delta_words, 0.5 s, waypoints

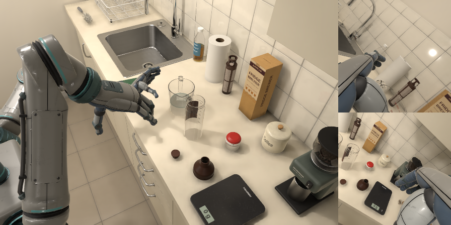R -101 435 405, 0 100 0, 91 0 41, 93, tips 15 -10 122, 21 103 119, 4 105 123, -13 105 119, -28 101 98. L -38 713 891, 100 1 -5, -5 7 -100, 93, tips 15 37 105, 21 -131 99, 4 -132 103, -13 -133 100, -32 -124 76. Camera 916, 0 71 70, 100 0 0

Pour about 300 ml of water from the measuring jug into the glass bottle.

R right 0 L left 23 down 41 away 25 tipnear 4 ccw 9 tipleft 3t500500500m500500500r500500500l500500500
